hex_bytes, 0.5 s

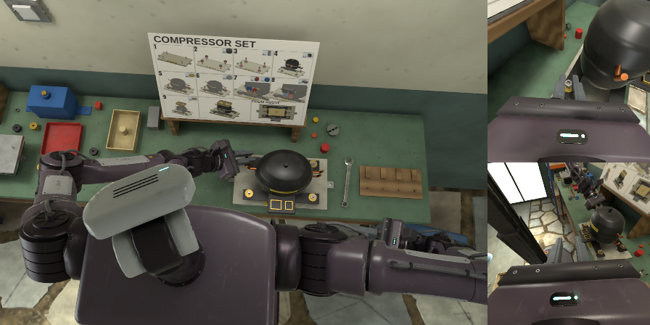R 274 1089 171, -89 40 23, 26 0 97, 24. L 21 1267 447, 80 53 28, 33 0 -94, 12. Base. Camera 1339, 0 95 32, 100 0 0

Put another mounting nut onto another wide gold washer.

800800800800800800C837C780F831800800800E98800800800
